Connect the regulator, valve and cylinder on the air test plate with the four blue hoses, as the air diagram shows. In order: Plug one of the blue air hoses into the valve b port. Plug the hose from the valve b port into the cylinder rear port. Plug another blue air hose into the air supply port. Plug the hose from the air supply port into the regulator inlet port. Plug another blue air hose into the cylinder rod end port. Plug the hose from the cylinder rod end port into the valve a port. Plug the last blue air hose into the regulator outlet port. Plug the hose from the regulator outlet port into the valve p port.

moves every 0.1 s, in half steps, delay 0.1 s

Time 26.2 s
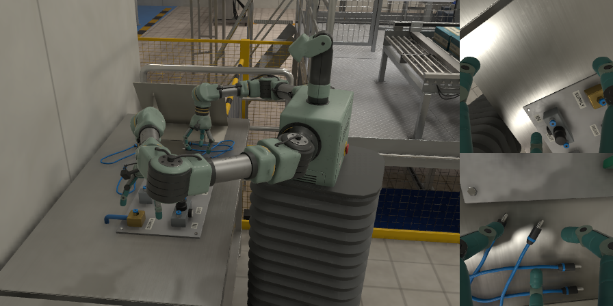C528 R467714679490599487421500561076t500447647i537521644m463521644e544652695 L443680518499599483400500509142t500582647i571459647m429459647e468625461

Rt500512492i490494494m510494494
Rt500512489i497498498m503498498
Rt500512489i495497499m505498499
Rt500510493
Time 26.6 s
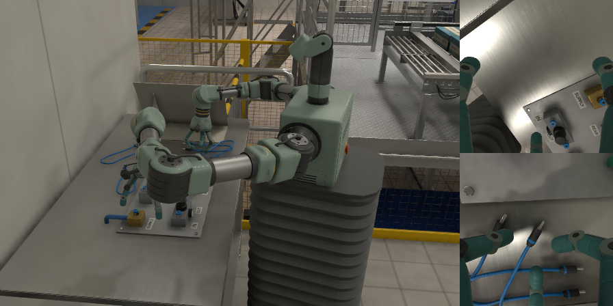C528 R467716679489599487421500561045t500463640i524514633m476514633e544653695 L443680518499599483400500509142t500582647i571459647m429459647e468625461

Rt500508497
Rt500506499m501499500
Rt500497502i495497498m505497498
Rt500505498i485491491m515491491
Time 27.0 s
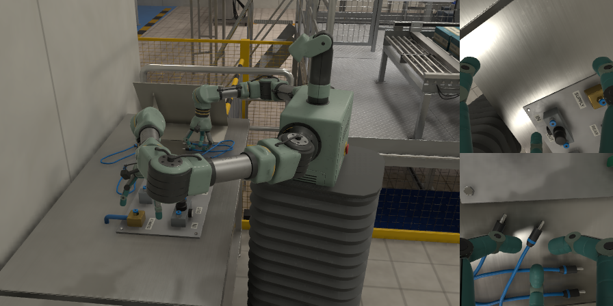C528 R467716679489599487421500561034t500474633i521512632m479513632e544653695 L443680518499599483400500509142t500582647i571459647m429459647e468625461

Rt500501500i501501501m499500501
R502500499t500503499
R502506499500502500500
R501514497
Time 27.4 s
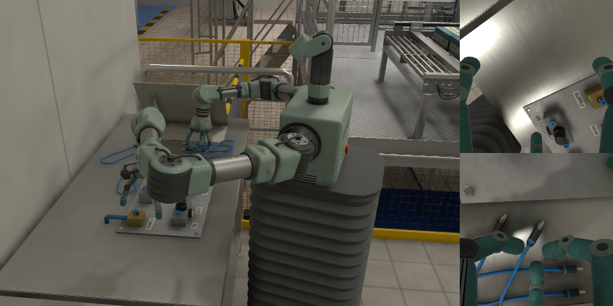C528 R467716679489599487421500561022t500476632i514508629m486508629e544653695 L443680518499599483400500509142t500582647i571459647m429459647e468625461

R501520497498502501500
R501528497
R499530498498502501500
R501530497500502500500
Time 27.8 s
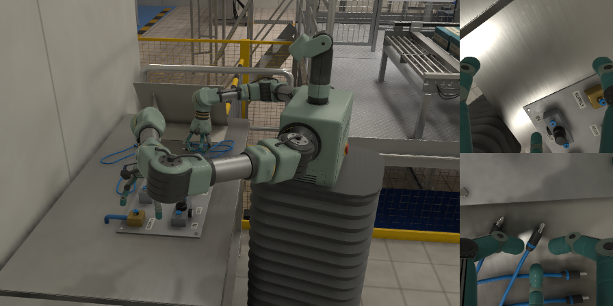C528 R467720678489598486422500562033t500476633i521512633m479512633e544655694 L443680518499599483400500509142t500582647i571459647m429459647e468625461

R502526499
R504518498
R502510499
hold
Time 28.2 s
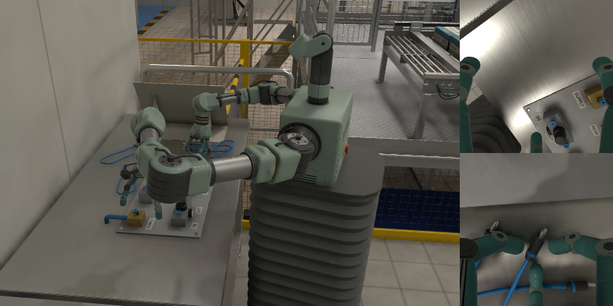C528 R467725678489598486422500563033t500476633i521512633m479512633e543658693 L443680518499599483400500509142t500582647i571459647m429459647e468625461

hold
hold
R502500499t500505500i496498500m504498500
Rt500506500i496497500m505497500
